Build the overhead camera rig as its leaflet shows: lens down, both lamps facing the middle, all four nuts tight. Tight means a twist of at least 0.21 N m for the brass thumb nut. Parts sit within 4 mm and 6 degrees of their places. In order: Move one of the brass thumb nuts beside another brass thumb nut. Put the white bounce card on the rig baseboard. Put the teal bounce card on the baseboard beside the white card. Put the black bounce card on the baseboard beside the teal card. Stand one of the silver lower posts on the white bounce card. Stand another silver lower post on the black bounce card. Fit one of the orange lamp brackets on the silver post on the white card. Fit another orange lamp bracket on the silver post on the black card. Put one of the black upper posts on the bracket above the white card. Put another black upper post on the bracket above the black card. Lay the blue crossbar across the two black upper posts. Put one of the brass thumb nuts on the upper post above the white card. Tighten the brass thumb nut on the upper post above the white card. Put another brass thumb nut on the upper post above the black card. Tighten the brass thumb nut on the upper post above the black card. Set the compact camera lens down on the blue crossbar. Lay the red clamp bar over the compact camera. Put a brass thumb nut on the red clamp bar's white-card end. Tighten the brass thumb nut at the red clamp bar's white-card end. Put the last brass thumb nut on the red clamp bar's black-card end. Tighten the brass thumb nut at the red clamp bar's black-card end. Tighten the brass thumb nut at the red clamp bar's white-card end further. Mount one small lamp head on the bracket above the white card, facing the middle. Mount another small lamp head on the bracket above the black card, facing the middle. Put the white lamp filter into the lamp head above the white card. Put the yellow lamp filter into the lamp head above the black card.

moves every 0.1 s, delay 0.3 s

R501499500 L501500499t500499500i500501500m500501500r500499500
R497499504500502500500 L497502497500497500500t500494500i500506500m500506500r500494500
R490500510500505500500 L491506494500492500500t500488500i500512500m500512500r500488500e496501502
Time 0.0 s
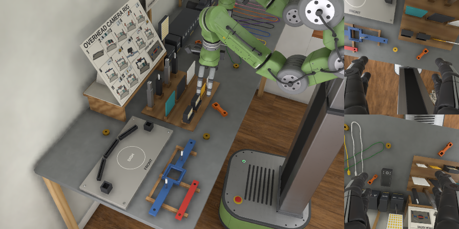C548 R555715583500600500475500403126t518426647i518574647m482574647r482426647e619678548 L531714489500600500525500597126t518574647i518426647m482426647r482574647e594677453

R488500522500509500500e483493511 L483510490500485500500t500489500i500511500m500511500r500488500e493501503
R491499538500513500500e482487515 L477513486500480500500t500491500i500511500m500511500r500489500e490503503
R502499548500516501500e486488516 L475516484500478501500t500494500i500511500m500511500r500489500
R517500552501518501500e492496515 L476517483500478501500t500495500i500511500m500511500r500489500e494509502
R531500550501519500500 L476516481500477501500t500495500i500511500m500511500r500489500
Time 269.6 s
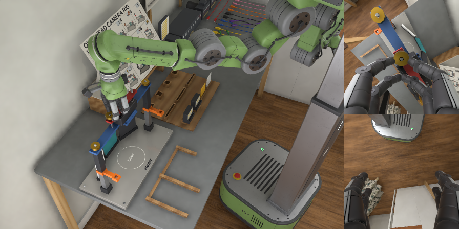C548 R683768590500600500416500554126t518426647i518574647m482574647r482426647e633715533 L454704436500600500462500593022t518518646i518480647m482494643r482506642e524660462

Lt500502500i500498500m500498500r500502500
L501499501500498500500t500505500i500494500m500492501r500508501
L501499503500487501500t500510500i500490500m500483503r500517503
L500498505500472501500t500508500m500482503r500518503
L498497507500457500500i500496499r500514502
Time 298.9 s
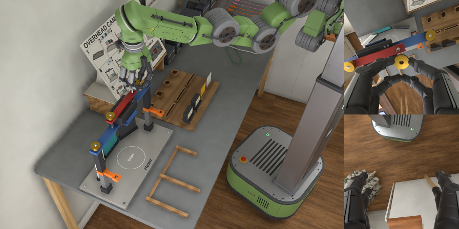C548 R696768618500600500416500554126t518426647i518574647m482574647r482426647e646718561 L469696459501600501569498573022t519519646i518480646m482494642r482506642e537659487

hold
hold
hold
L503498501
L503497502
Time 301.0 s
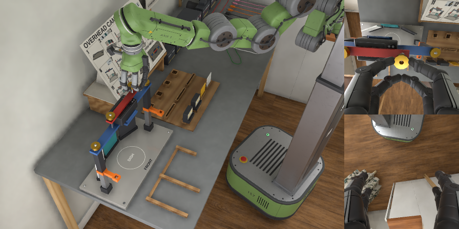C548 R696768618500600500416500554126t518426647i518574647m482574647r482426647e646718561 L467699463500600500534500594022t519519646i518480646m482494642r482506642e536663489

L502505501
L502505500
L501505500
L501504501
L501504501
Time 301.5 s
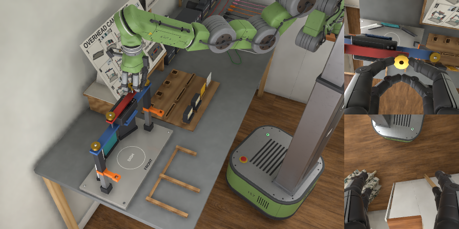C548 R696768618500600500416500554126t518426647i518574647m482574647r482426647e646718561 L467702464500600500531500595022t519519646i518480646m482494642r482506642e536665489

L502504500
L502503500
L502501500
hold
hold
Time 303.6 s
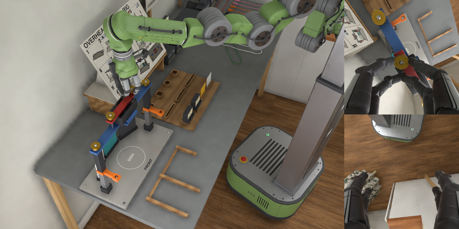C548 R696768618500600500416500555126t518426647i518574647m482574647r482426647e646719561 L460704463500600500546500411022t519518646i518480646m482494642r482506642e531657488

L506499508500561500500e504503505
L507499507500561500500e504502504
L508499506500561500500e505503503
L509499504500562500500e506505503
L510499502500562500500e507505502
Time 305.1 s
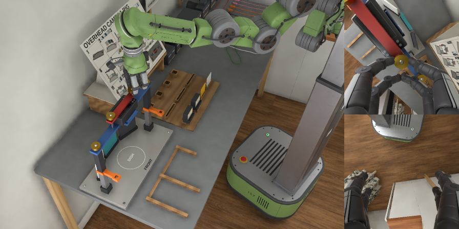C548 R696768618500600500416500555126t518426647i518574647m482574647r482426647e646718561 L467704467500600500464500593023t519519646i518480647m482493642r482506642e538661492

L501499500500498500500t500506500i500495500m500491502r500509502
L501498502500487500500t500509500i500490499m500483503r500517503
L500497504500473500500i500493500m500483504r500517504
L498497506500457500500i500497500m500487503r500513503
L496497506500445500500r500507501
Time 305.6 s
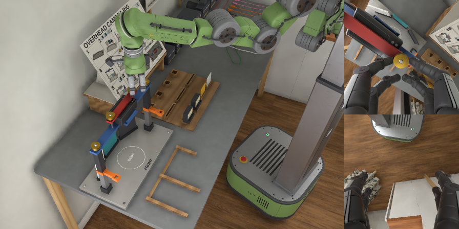C548 R696768618500600500416500555126t518426647i518574647m482574647r482426647e646718561 L467704466500600500479500598034t519524647i518475647m482487643r482512643e538661491

L495498506500440500500m500496500r500504500e492505501
L494498504500440500500m500498500e493500501
L494499503500440500500e493497500
L493498501500439501500e493496499
L493499499500439501500e493498498
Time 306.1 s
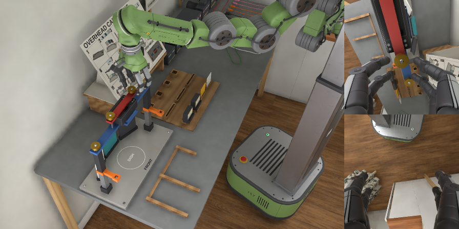C548 R696768618500600500416500554126t518426647i518574647m482574647r482426647e646718561 L465704469500600500412500547044t519530647i518470647m482471646r482529646e535663492

L493499497500439500500e492499497
L494499495500439500500
L496498493500439500500e494501495
L498499492500439500500
L499499491499439500500e497501495
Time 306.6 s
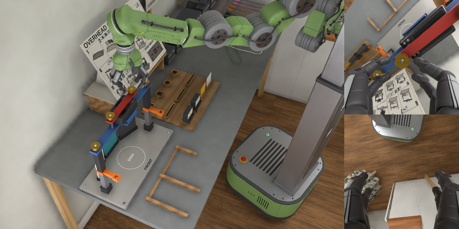C548 R696768618500600500416500554126t518426647i518574647m482574647r482426647e646719561 L461704469500600500412500452044t519530647i518470647m482471646r482529646e532662491

L501499491499439500500e499501495
Re500499499 L503498492500439501500e499502495
L504499492500439501500e502502495
L506500492500440500500e503500496
L508499493500440500500e504500497
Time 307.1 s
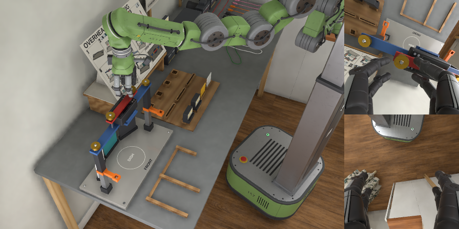C548 R696768618500600500416500555126t518426647i518574647m482574647r482426647e646719561 L459703465500600500514499401044t519530647i518470647m482471646r482529646e529663488

L509498495500439500500e505500498
Re499499499 L510499497500439500500e507499500
L511499499500439500500e507499501
Re499500499 L511499501500439500500e509499502
Re499501499 L510498503500439500500e508498503
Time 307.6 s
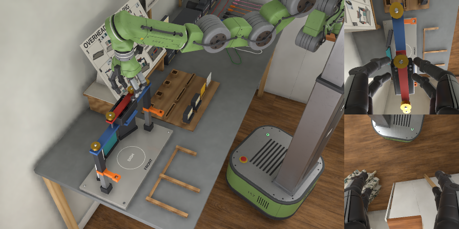C548 R696768618500600500416500555126t518426647i518574647m482574647r482426647e646718561 L461703461500600500590500457044t519530647i518470647m482471646r482529646e531663487

L509499505500439500500e506504503
L508498507500441500500
L506499506500451500500
L504499505500463500500
L502499503500479500500
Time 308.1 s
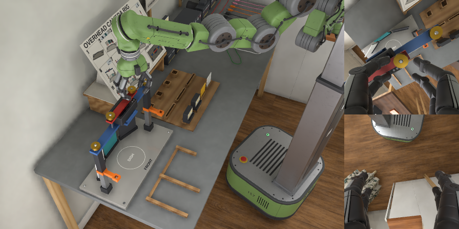C548 R696768618500600500416500554126t518426647i518574647m482574647r482426647e646719561 L466703462500600500579500562044t519530647i518470647m482471646r482529646e535663488

hold
hold
hold
L502499500500494500500
L502499501500489500500t500497500i500503500m500502500r500498500
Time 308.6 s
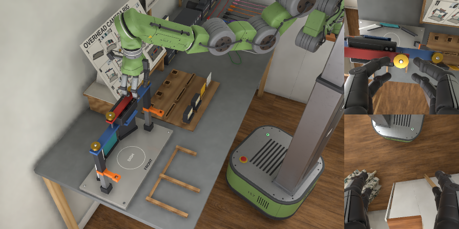C548 R696768618500600500416500554126t518426647i518574647m482574647r482426647e646719561 L467703464500600500534500594044t519530647i518470647m482471646r482529646e535667489

L502500501500487500500t500492500i500508500m500508500r500492500
L502500501500488500500t500488500i500512500m500512500r500489500
L502500501500492500500t500488500i500512500m500512500r500489500
Lt500491500i500512500m500512500r500489500
Lt500497498i500505498m500502499r500498499
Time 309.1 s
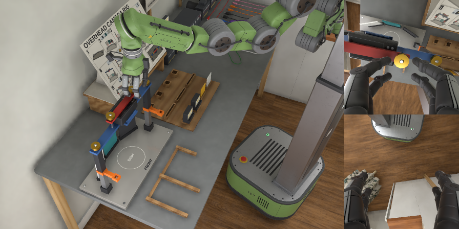C548 R696768618500600500416500554126t518426647i518574647m482574647r482426647e646719561 L467704464500600500522500598038t519527647i518473647m482473646r482527646e535668489

Lt500492496i500513495m500506497r500494497
Lt500486494i500520491m500512494r500488494
L501499500500502500500t500485494i500521491m500514494r500486494
L501499498500513500500t500483494i500522491m500511495r500489496
L500498496500526500500t499486495i500519493m500504499r500496499
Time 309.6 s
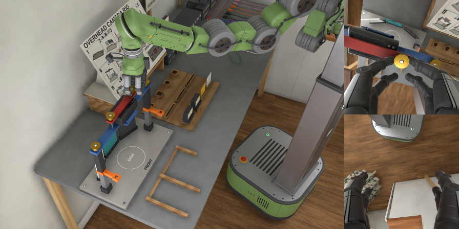C548 R696768618500600500416500554126t518426647i518574647m482574647r482426647e646719561 L467704464500600500515500599026t519521647i518479647m482486645r482515645e535669489

L499498493500541500500t499490497i500513496m500498501r500503501
Re500501500 L497499492500552501500t500489496i500515495m500499500r500501500e499486496
L495499493500557501500t500487496i500516494m500502499r500498499
L494499494500558500500t500485495i500518493m500505498r500495498
L493499495500558500500t500484494i500520492m500506497r500493497
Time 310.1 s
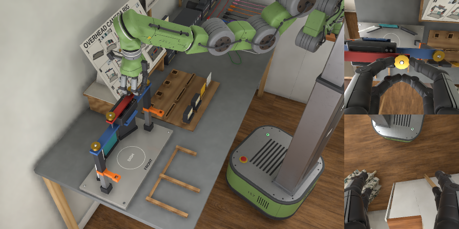C548 R696768618500600500416500554126t518426647i518574647m482574647r482426647e646719561 L466704462501600500556499583024t518520647i518480647m482493643r482508643e535665488

L493499497500558500500t500483494i500521492m500507497
L493499499500558501500e495491499
L493499502500558501500m500506497e494496500
L493499504500559501500e494498501
L494499507500558500500e494497503
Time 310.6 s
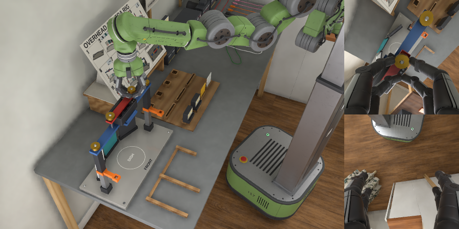C548 R696768618500600500416500555126t518426647i518574647m482574647r482426647e646719561 L462704461501600500600499492024t519520647i518480646m482494642r482507642e532657487

L496499508500558500500e495497503
L497499509500558500500e497500504
L499499510500559501500e499502504
L501499510500559501500e501503505
L503499509500559500500e502503505
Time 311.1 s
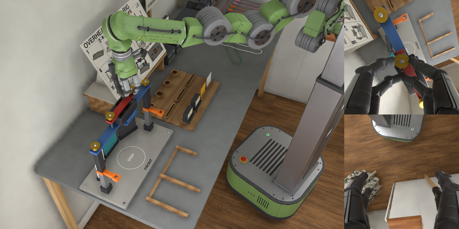C548 R696768618500600500416500554126t518426647i518574647m482574647r482426647e646719561 L459704463501600500543499410023t519519647i518480647m482495642r482507642e530656489

L505499509500558500500e502504504
L507499508500558500500e504503504
L508499507500558500500e506503504
L509499505500559500500e506504503
L510499503500559500500e506505502
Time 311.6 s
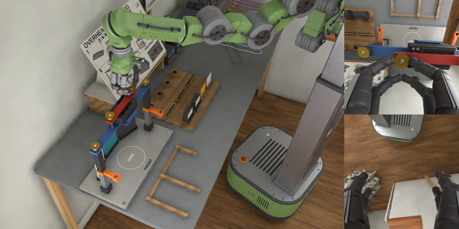C548 R696768618500600500416500554126t518426647i518574647m482574647r482426647e646719561 L459704468500600500451499413023t519519647i518480647m482495642r482507642e531658491

L511498501500558500500e507504501
L512498499500558500500e507503500
L511499497500558500500e507503499
L510499495500559500500e505502498
L509498494500559500500e504501497
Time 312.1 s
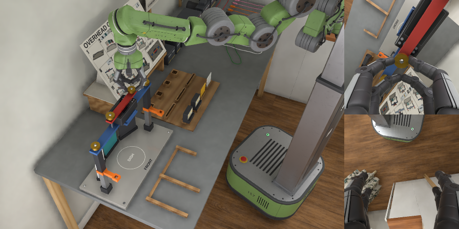C548 R696768618500600500416500554126t518426647i518574647m482574647r482426647e646719561 L463704470499600500400499500023t519519647i518480647m482495642r482507642e535660493

L507498493500557500500t499489496i500517494m500504498r500495498e503499497
L505499494500548500500t500496499i500506499m500502500r500498500
L503499495500536500500t500501500i500499500m500499500r500501500
L502499497500520500500i500499500m500499500r500501500
L502499499500508500500t500502500i500498500m500498500r500502500
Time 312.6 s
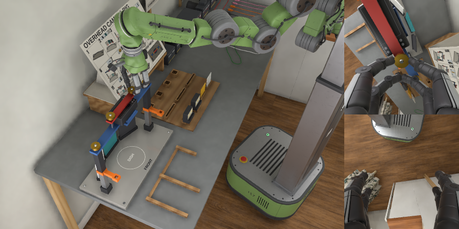C548 R696768618500600500416500555126t518426647i518574647m482574647r482426647e646719561 L467704467500600501449499586023t519519647i518480647m482494642r482507642e538661492

Lt500502500i500498500m500498500r500503500
L502499501500497500500t500505500i500495500m500492501r500509501
L501498502500486500500t500509500i500491500m500482503r500516503
L500498504500473500500t500507499i500493499m500482503r500516503
L499497506500457500500i500496499m500486502r500512502
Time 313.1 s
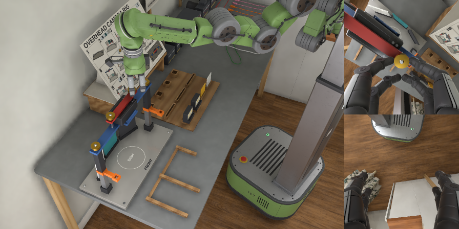C548 R696768618500600500416500554126t518426647i518574647m482574647r482426647e646718561 L467704466500600501482499598028t519522647i518478647m482492643r482509642e538659491

L497497507500445500500r500507502
L495498506500440500500t499500500m500496501r500504501
L493498505500440500500e490504501
L492499503500440500500e491499501
L492499501500439500500r500501500e492496500
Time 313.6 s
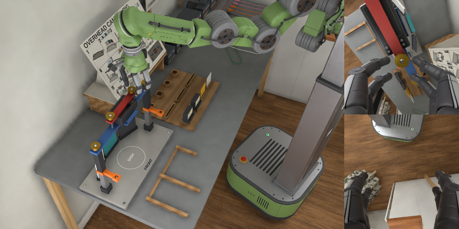C548 R696768618500600500416500554126t518426647i518574647m482574647r482426647e646718561 L466703468500600501423499564044t519530646i518470646m482472646r482528646e536663492

L493499499500439500500e492497499
L493498497499439500500e492498497
Re499498499 L493498495499439500500
L494498494500439501500
L496499492500439501500e494503494
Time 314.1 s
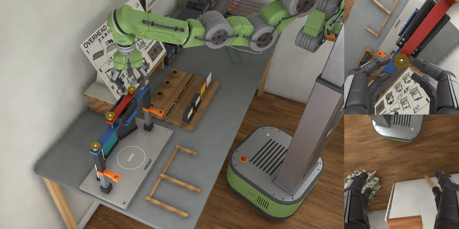C548 R696768618500600500416500554126t518426647i518574647m482574647r482426647e646719561 L462704469500600500404500471044t518530646i518470646m482470646r482530646e532662492

L499500491500439500500e496500495
L501498491500439500500e498499495
L503498491500440501500e500501495
L504498492500440501500e502500495
L506499492500439500500e502501496
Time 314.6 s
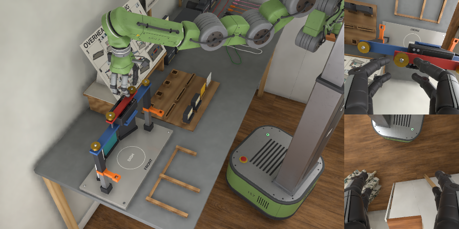C548 R696768618500600500416500554126t518426647i518574647m482574647r482426647e646719561 L458704466500600500493500400044t518530646i518470646m482470646r482530646e528663489

L509500493500439500500e503502497
L510500495500439500500e505503498
Re499499499 L511499497500439500500e508499499
L511499499500439500500e508498501
Re499499499 L511499501500440500500e509498501
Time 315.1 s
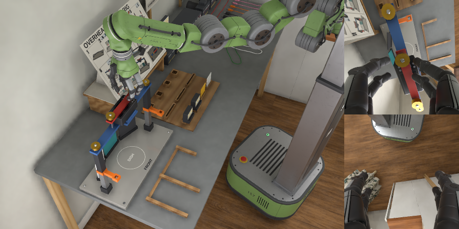C548 R696768618500600500416500554126t518426647i518574647m482574647r482426647e646719561 L460703462500600500580500439044t518530646i518470646m482470646r482530646e530663487

Re499500499 L511499502500440500500e509498502
L511499504500439500500e507504502
L509498505500440500500e504509502
L506498506500450500500
L504498505500463500500
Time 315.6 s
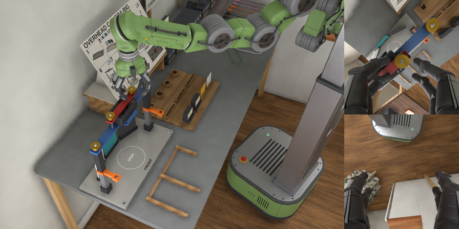C548 R696768618500600500416500554126t518426647i518574647m482574647r482426647e646719561 L465704461500600500585500552044t518530646i518470646m482470646r482530646e535664488

L503499504500479500500
hold
hold
hold
L501500499501505500500
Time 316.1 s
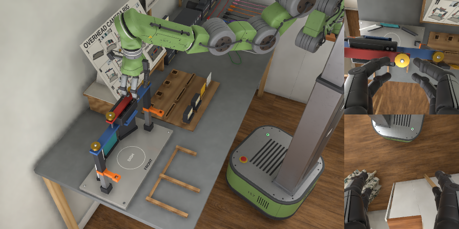C548 R696768618500600500416500555126t518426647i518574647m482574647r482426647e646719561 L467703463500600500533500594044t518530646i518470646m482470646r482530646e536667489

L501501499500510500500t500498500i500502500m500502500r500497500
L501501499500512500500t500492500i500508500m500508500r500492500
L501500499500512500500t500488500i500511500m500512500r500488500
Lt500488500i500511500m500512500r500488500
Lt500488500i500511500m500512500r500488500
